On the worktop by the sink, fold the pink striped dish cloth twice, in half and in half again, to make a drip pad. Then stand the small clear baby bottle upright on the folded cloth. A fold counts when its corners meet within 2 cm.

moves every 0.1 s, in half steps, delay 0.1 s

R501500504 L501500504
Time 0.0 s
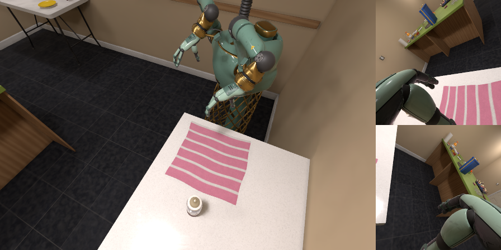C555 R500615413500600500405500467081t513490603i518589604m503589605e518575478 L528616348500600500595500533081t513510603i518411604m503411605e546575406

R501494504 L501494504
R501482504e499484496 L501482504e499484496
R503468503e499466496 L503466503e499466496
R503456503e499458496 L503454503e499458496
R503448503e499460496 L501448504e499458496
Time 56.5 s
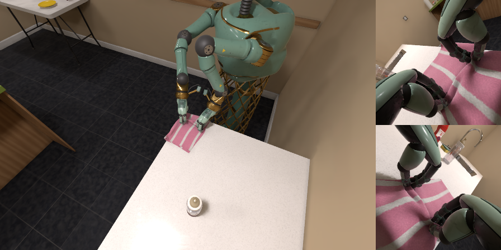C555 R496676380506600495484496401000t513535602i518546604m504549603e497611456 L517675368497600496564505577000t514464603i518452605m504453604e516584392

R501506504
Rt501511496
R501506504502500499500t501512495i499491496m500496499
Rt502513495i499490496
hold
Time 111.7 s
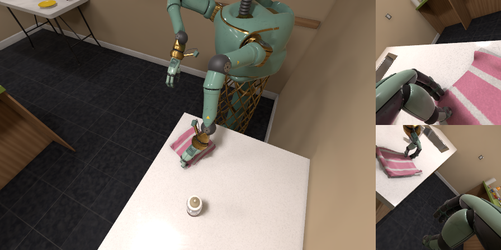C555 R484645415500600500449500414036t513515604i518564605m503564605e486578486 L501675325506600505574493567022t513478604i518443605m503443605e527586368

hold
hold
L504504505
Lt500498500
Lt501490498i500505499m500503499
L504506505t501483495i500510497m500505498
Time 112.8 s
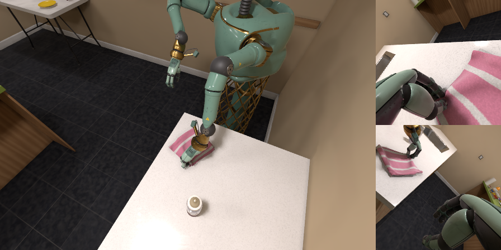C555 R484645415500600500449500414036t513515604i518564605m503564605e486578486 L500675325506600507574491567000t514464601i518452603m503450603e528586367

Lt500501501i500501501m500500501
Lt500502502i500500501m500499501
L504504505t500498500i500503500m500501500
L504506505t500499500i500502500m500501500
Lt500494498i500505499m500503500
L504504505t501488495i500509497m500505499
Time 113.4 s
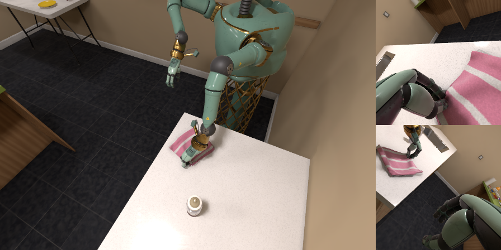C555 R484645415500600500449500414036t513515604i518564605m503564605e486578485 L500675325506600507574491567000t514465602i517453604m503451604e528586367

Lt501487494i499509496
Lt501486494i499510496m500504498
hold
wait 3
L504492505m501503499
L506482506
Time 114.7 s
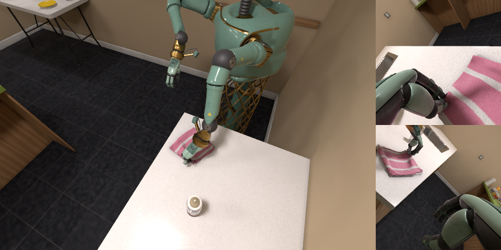C555 R484645415500600500449500414036t513515604i518564605m503564605e486578486 L502669326506600507574491567000t514465602i517453604m504455604e529580368

L504498507
hold
hold
hold
hold
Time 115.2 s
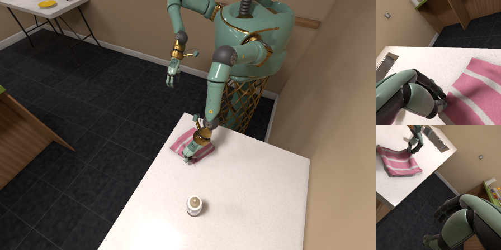C555 R483645415500600500449500414036t513515604i518564605m503564605e486578486 L502668327506600507574491567000t514465602i517453604m504455604e529579369

L504498505
hold
hold
hold
L499512503
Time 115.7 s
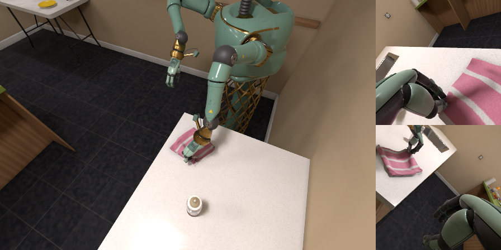C555 R484645415500600500449500414036t513515604i518564605m503564605e486578486 L502668327506600507574491567000t514465602i517453604m504455604e529578368

L496522499
L496526499
L496524499
L499514503t501491497i500507498m500501500
Lt500502500i500499500m500496501
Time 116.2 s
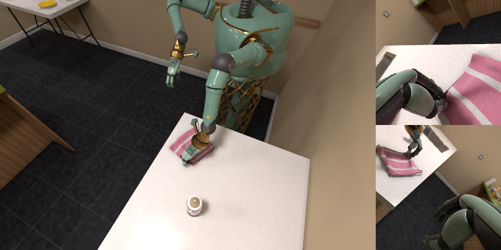C555 R483645415500600500449500414036t513515604i518564605m503564605e486578486 L501673325506600507574491567000t514465602i517453604m504455604e529584367

Lt499509502i500494501m499493502
Lt499510502i500493501m499492501
Lm500495501
L504500505i500498500m500498500
Lt500501500
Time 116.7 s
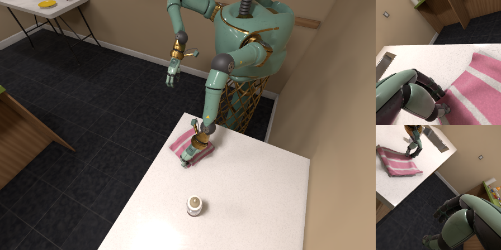C555 R484645415500600500449500414036t513515604i518564605m503564605e486578486 L500673325506600507574491567015t513474605i518447606m504447605e528584367

L504498505
L501490504
L498482505
L491486510498500501500
L484496516
L481502519497500499500
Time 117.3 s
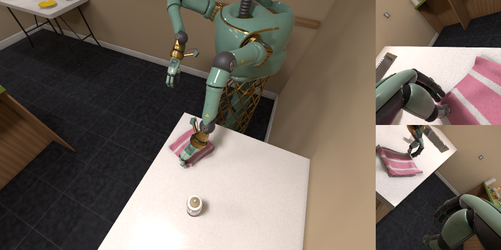C555 R484645415500600500449500414036t513515604i518564605m503564605e486578486 L499671325506600506574491567015t513474604i517447605m503447605e529582367

L483504518
L493502515
hold
L504500507
hold
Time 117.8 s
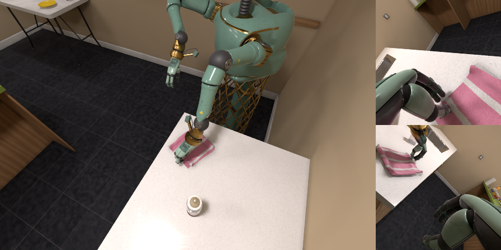C555 R483645415500600500449500414036t513515604i518564605m503564605e486578486 L495671328507600505574491567015t513474604i517447605m503447605e527583369

hold
L506506506499502503500
L507510508498502505500
L504510507
L504508505
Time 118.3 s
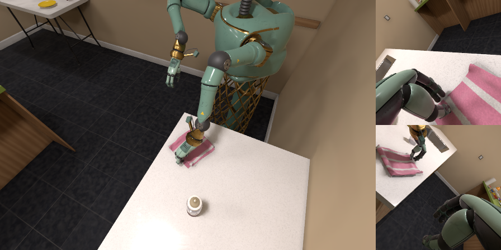C555 R484645415500600500449500414036t513515604i518564605m503564605e486578486 L495673328505600505574493566015t513474604i517447605m503447605e526584370

L504508505
L504508505
L504508505
L504508507
L504510507
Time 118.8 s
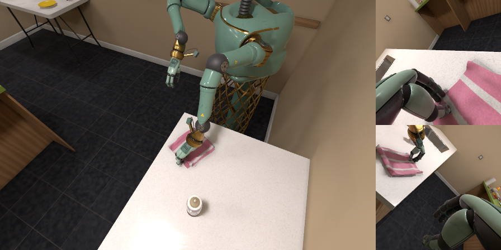C555 R484645415500600500449500414036t513515604i518564605m503564605e487578486 L495675328505600504575494566015t513474604i517447605m503447605e525587371

L503500503
L503500503
L501500504
hold
hold
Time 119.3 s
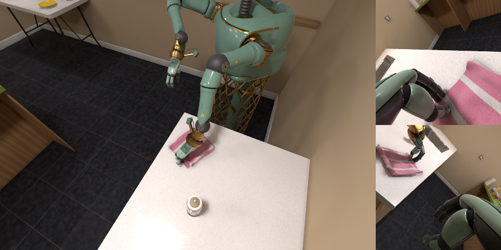C555 R483645415500600500449500414036t513515604i518564605m503564605e486578485 L495675328505600505574494566014t513474604i517448605m503447605e525587370

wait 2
L504502505
L504504505
L504506507
L504508507
L504508505t501496499i500502500m500501500
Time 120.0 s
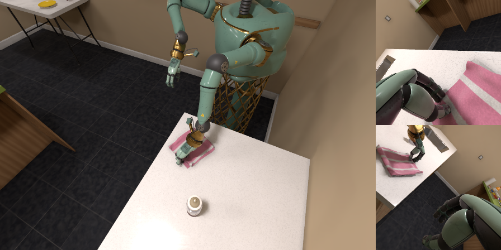C555 R484645415500600500449500414036t513515604i518564605m503564605e486578485 L495675328504600504575494566014t512474604i517447605m503447605e525587371

Lt501489497i500507498m500503499
Lt502482494i500511496m500506498
L504506505t502483493i500510496
Lt501488495m500504499
Li499507498
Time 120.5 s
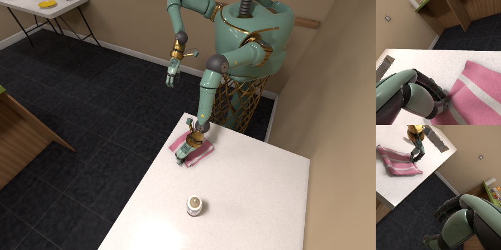C555 R483645415500600500449500414036t513515604i518564605m503564605e486578485 L495676328504600504574494566000t513465602i518453603m503452603e525587370

L504504505
L504506505t501488495i499508497
Li500509497m500502500
hold
Lt502487495
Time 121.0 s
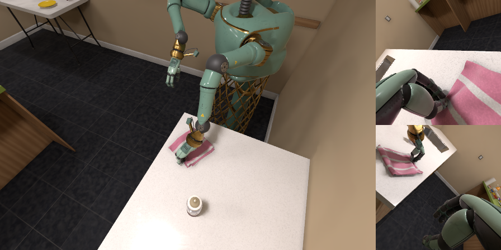C555 R484645415500600500449500414036t513515604i518564605m503564605e486578485 L495676328504600504575494566000t513464602i517453603m503454603e525588370

hold
Lm500502499
Lt501486494i499510496
hold
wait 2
L506490504
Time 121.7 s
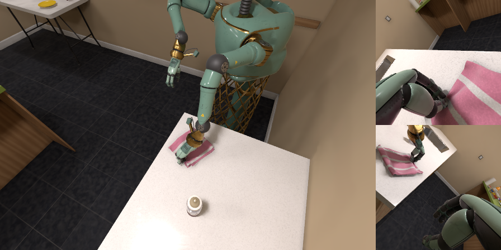C555 R484645415500600500449500414036t513515604i518564605m503564605e486578485 L495675328504600504575494566000t513464602i517453604m503455603e525588370

L509480508
L510472511m501502499
L514466516t502486494
L517464518
L517470518
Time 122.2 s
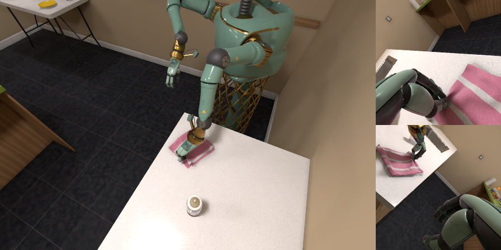C555 R483645415500600500449500414036t513515604i518564605m503564605e487578486 L496670329504600504574494566000t513464602i517453604m504455603e525581372

L511484513i500511496
L504496507m500503499
hold
hold
hold
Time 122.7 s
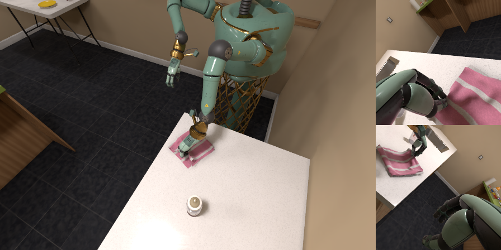C555 R483645415500600500449500414036t513515604i518564605m503564605e487578485 L498666331505600504575494566000t513464603i518454604m504456603e526577373

hold
L499508503
L493518498
L492524496
L492528496
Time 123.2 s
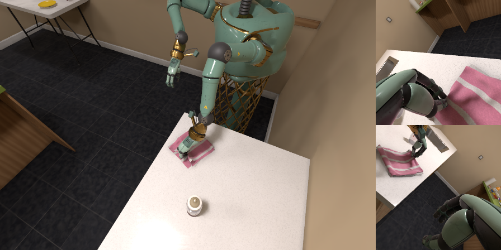C555 R484645415500600500449500414036t513515604i518564605m503564605e487578486 L497668330505600504575494566000t513464603i518454604m504456603e526579373

L495526498
L498520501
L501512504t501492497i499506498m500499500
Lt500504500i500497500m500493501
Lt499512502i500491501m500489502
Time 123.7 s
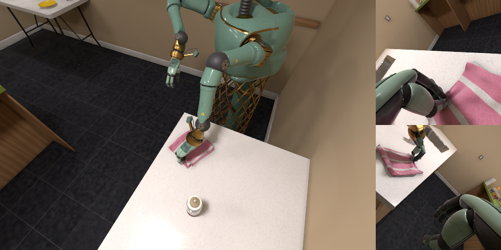C555 R483645415500600500449500414036t513515604i518564605m503564605e486578486 L495674328505600505574493566000t513464603i518454604m504455603e525585371

Lt499514502i500490501m500490502
hold
Lt500505500i500497500
hold
L504496505t500503500i500498500m500497500
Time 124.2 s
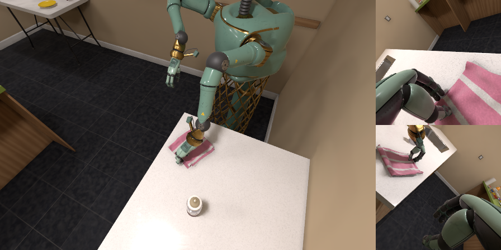C555 R484645415500600500449500414036t513515604i518564605m503564605e487578486 L495674328505600504574494566021t512477605i517444605m504444605e525585371

L506482504t500511500i500489500m500489500
L512472504498500501500t500519500i500481500m500481500
L534480505497498503500t500519500i500482500m500482500
L554492505497496503500i500488500
L564498501495496504500
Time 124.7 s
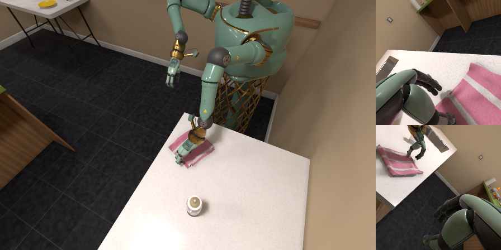C555 R484645415500600500449500414036t513515604i518564605m503564605e487578486 L498670328503600503574495567053t512493605i518427606m504427606e525581372

L563500499495496504500
L554502498497496503500
L544502500497496503500e499512496
L526500502
L510500503
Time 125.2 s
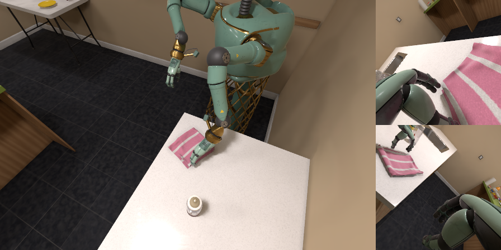C555 R484645415500600500449500414036t513515604i518564605m503564605e487578486 L513670327499600500572501570065t512500604i518422606m504423606e525582372

hold
hold
hold
hold
hold
L501498502
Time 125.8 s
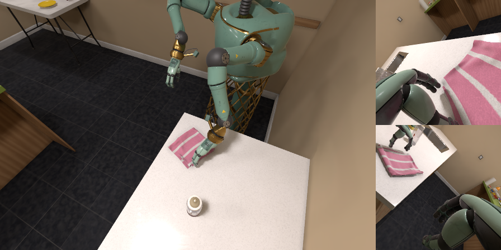C555 R484645415500600500449500414036t513515604i518564605m503564605e487578486 L514670327500600499571501570065t512500604i518422606m504423606e525583372

hold
hold
hold
L501502504
L501506504500502500500
L501510504500504500500
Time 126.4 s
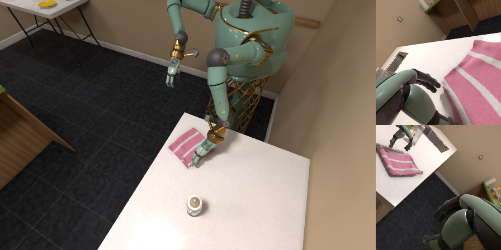C555 R484645415500600500449500414036t513515604i518564605m503564605e487578486 L514670327500600499572501570065t512500604i518422606m504423606e525583372

L503512503
L503510503
L501508504
L501508504
L501508504
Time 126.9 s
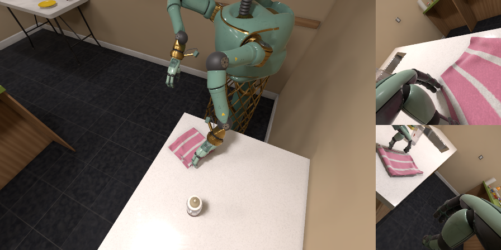C555 R484645415500600500449500414036t513515604i518564605m503564605e487578486 L514673327500600500573500569065t512500604i518422606m504423606e525585371

L501508504
L503508503
L503508503
L503510503
L503498503
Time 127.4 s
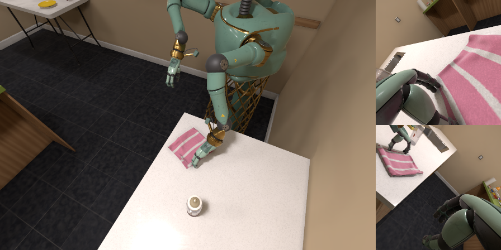C555 R484645415500600500449500414036t513515604i518564605m503564605e487578486 L514675327500600500573501569065t512500604i517422606m504423606e524587371

Lt501500500
L500502500t501500500
hold
hold
hold
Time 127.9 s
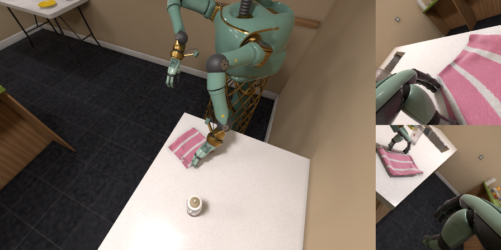C555 R484645415500600500449500414036t513515604i518564605m503564605e487578485 L514675327500600500573500569065t513500604i517422606m504423606e525587371

hold
L501502504t500498501
hold
L501502504i501501499
L503504503t501500500i501498500m500497500
Li501498500
L506504504t501503500i500496500m500496500
L506504506t501504500
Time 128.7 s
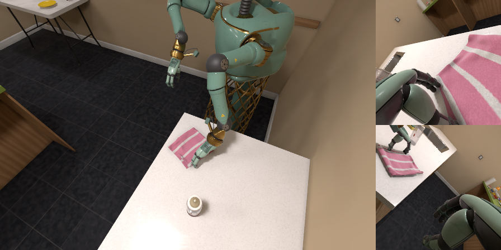C555 R484645415500600500449500414036t513515604i518564605m503564605e487578485 L514675327500600500573500569066t512499605i518421605m504421606e525587371

L506504506t501507500i499495500m500496500
L506504506t501507499
Lt501506499i500499500
Lt501504499
hold
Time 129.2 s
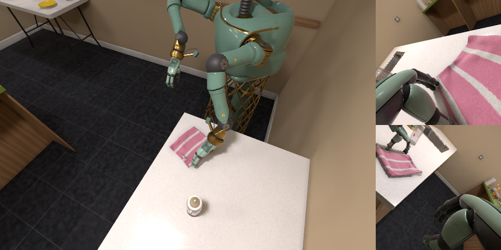C555 R484645415500600500449500414036t513515604i518564605m503564605e487578485 L515675328500600500573500569077t513506605i517416605m504416606e524587371

hold
L501478504t500492500i500508500m500508500
L501462504500496500500t499487500i500512500m500511500
L497470503500484500500t499488500i500512500m500511500
L491486503498472501500t499489500i500511500m500512500
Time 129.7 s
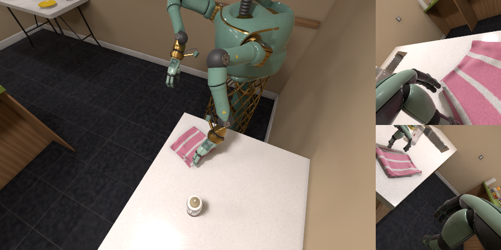C555 R484645415500600500449500414036t513515604i518564605m503564605e487578485 L514670328500600500571500571061t513498605i518426605m504424606e525583372

L488496502498466501500t500488500i500512500m500512500
L487500500500466500500t500487500i500512500m500512500
L487500498500466500500t500489500i500505500m500506500
L487500498500466500500t500497500i500504500m500506500
L487500500498466501500t500497500
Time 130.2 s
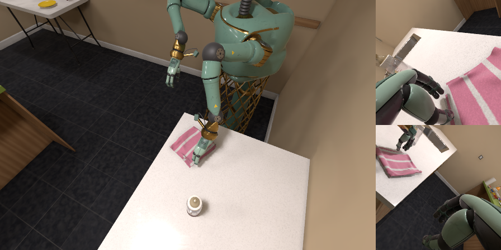C555 R483645415500600500449500414036t513515604i518564605m503564605e487578486 L511670327500600500545500589030t512482605i518440605m504439606e522582378

L487500500498466501500t500497499i500504499m500502499
L487498500500466500500t501488497i500509498m500504498
L487498500500466500500t500498500i500502500m500501500
L487500500498466501500t501494499i500504500m500503500
L487500500498464501500t500504501i500495501m500498501
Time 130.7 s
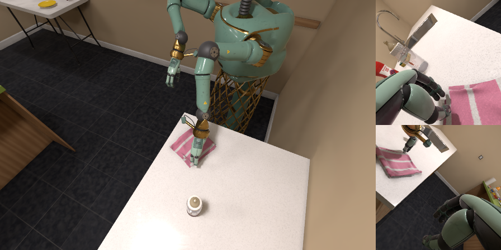C555 R484645415500600500449500414036t513515604i518564605m503564605e487578486 L507670326500600500514500599018t513476604i518446605m504444605e519584383

L487500500500464500500t500503501
L487500500500466500500
L487498500498466501500
L487498500498466501500
L488500502500470500500
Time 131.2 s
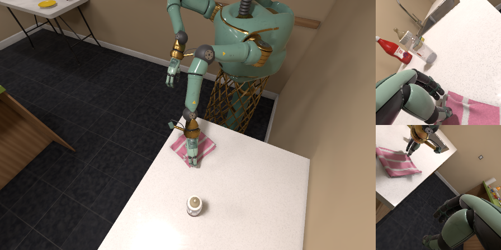C555 R483645415500600500449500414036t513515604i518564605m503564605e487578485 L502670325500600499480501598024t513479605i518442605m504442605e516589387

L490500501500472500500
L494498500500476500500
L496498501500484500500
L499498503498492501500
hold
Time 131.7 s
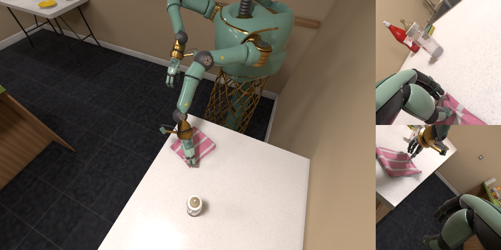C555 R483645415500600500449500414036t513515604i518564605m503564605e487578485 L500670325501600500460501591024t513479605i518442605m504442605e516594386

L504498505
hold
hold
L503500501501500502500
L503504501503496501500
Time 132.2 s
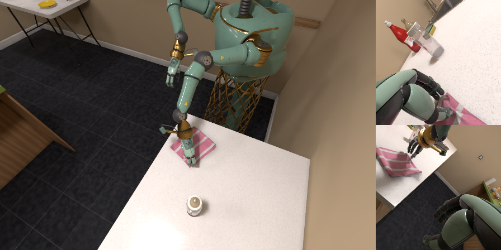C555 R484645415500600500449500414036t513515604i518564605m503564605e487578486 L500670325500600499459501591024t513479605i518442605m504442605e516594386

L504508501505490502500
L504508501
L503510501503496501500
L503510503500498500500
L504508505
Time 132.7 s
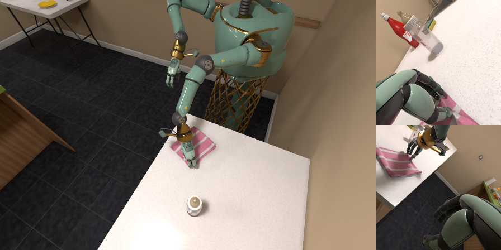C555 R484645415500600500449500414036t513515604i518564605m503564605e487578485 L500673324499600502454498589024t513479605i518442605m504442605e517596383

L504508505
L503508503
L503506503
L503506503
L503510503
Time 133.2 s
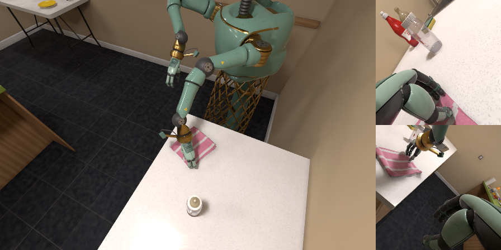C555 R484645415500600500449500414036t513515604i518564605m503564605e487578485 L500675324499600501454498589024t513479605i518442605m504443605e517599383

L503498503
Lm499499501
hold
L503500503
hold
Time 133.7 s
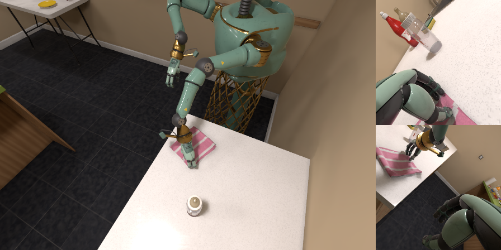C555 R483645415500600500449500414036t513515604i518564605m503564605e487578485 L499675324499600502454498589024t513479605i518442605m503443605e517599383

hold
Lm501499500
hold
L504502505
hold
L503502503t500498500i500503500m500502501
Lt500493498i500504499m500501500
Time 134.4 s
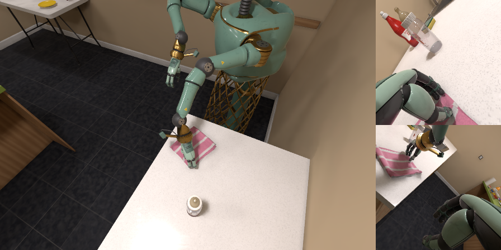C555 R484645415500600500449500414036t513515604i518564605m503564605e487578485 L500675324499600502454498589024t513479605i518442605m504442605e517599383

Lt501485496i500509498m500504499
L503504503t502479493i499512496m500506498
hold
Lt501492498
L502500506t500500501i500501500m500501501
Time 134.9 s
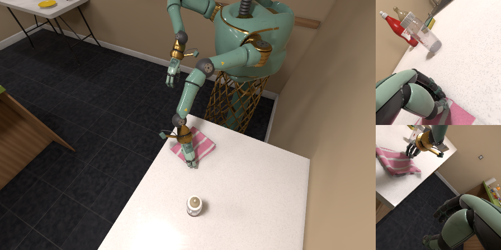C555 R484645415500600500449500414036t513515604i518564605m503564605e487578485 L500676324499600502454498589000t514462600i517452603m504449603e517599383

L502502506t499503502i501500501m500499501
Lt499505502i501498501
Lt499505502i500498501m500499501
Lt500505502i500498501m500499502
L503504503t500505502i500498501
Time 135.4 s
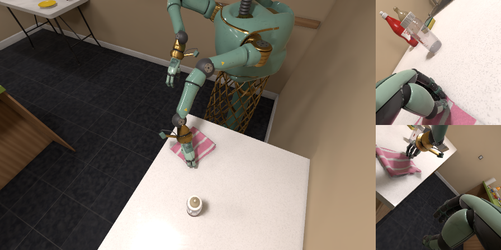C555 R484645415500600500449500414036t513515604i518564605m503564605e487578485 L499675324499600501454498589002t513465602i517452604m504449603e517599383

Lt499507503i500498502
Lt500502501i500498501m500498501
Lt501494498i500504499m500501500
Lt501487495i500508497m500504499
L503504503
Lt501489495i499507497
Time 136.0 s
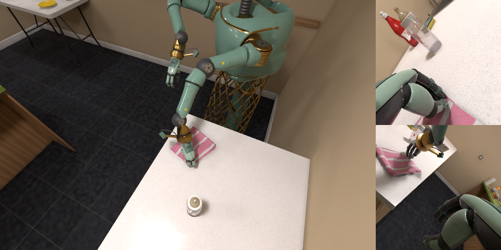C555 R484645415500600500449500414036t513515604i518564605m503564605e487578485 L500675324499600501454498589000t514461601i518455603m504450603e517600383

Lt501490495m500504499
hold
Li500507497
hold
Lt502489495
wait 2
L506488504
L506476506
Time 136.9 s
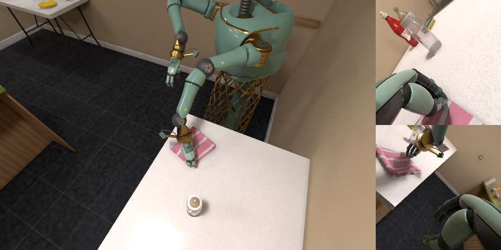C555 R483645415500600500449500414036t513515604i518564605m503564605e487578485 L500675324499600502454498589000t513460601i518455603m504452603e517598383

L510468509
L515464514t503491496i499508497
L518464517m500502500
L516470516
L510482509i500509496
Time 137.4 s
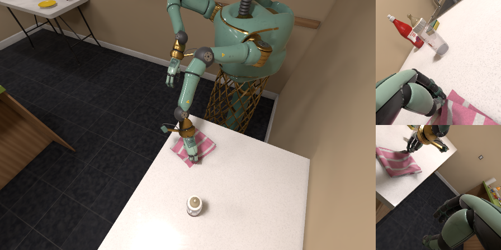C555 R484645415500600500449500414036t513515604i518564605m503564605e487577486 L503666327499600502454498589000t512458600i517454604m504454603e516589387

Lt503491496m500502499
hold
Lm500502499
Lt503491496
Lt501506504i500501502m500501502
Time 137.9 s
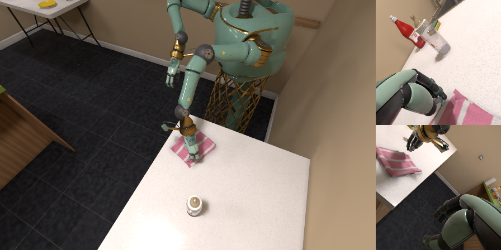C555 R483645415500600500449500414036t513515604i518564605m503564605e487578485 L503666327499600502454498589000t512458600i518454604m504454603e516588387

hold
L503498503500502500500t501516503i500492500m500492501
L503500503500512500500t501514501i500492499
L503502501500520500500i499493499
L502502499500526500500
